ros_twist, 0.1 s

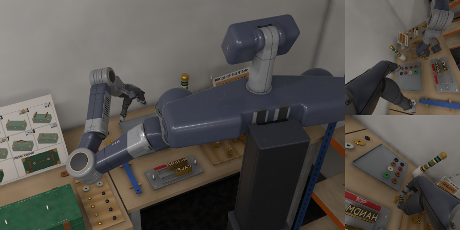R 421 84 898, 0 0 -100, 99 13 0, 3, tips 15 34 124, 16 60 125, 6 44 65, -10 40 58, -21 41 52. L 404 301 1106, -1 0 -100, -63 78 0, 96, tips 15 12 123, 21 -106 124, 4 -106 125, -13 -107 122, -28 -104 102. Base. Camera -804 438 2147, 73 -17 -66, -23 -97 0

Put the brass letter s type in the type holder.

right_twist: {linear: {x: -0.209, y: 0.153, z: 0.002}, angular: {x: -0.01, y: 0.00, z: 0.14}}
right_gripper: {position: 0.000}
right_thumb: {thumb_x: 0.000, thumb_y: 0.000, thumb_z: 0.000}
right_index: {index_x: 0.000, index_y: 0.000, index_z: 0.000}
right_middle: {middle_x: 0.000, middle_y: 0.000, middle_z: 0.000}
right_ring: {ring_x: 0.000, ring_y: 0.000, ring_z: 0.000}
right_little: {little_x: 0.000, little_y: 0.000, little_z: 0.000}
left_twist: {linear: {x: 0.000, y: 0.000, z: 0.000}, angular: {x: 0.00, y: 0.00, z: 0.00}}
left_gripper: {position: 0.096}
left_thumb: {thumb_x: 0.000, thumb_y: 0.000, thumb_z: 0.000}
left_index: {index_x: 0.000, index_y: 0.000, index_z: 0.000}
left_middle: {middle_x: 0.000, middle_y: 0.000, middle_z: 0.000}
left_ring: {ring_x: 0.000, ring_y: 0.000, ring_z: 0.000}
left_little: {little_x: 0.000, little_y: 0.000, little_z: 0.000}
cmd_vel: {linear: {x: 0.000, y: 0.000}, angular: {z: 0.00}}
